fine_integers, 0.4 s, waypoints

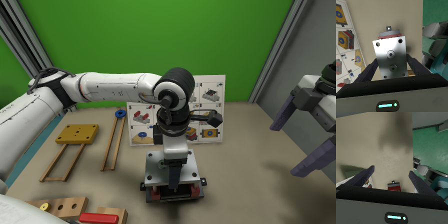R 461 -170 221, 0 0 -100, -99 -16 0, 128. L 347 101 132, 0 1 -100, -90 -44 0, 100. Base. Camera 149 32 514, 71 29 -64, 38 -93 0
46121,-17038,22119,-23969,20307,24,12800,34702,10105,13246,-26613,16634,115,9983,0,0,0

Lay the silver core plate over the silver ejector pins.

46103,-17070,22068,-23967,20309,25,12800,34955,9086,12468,-26659,16631,-3,8953,-2,0,0
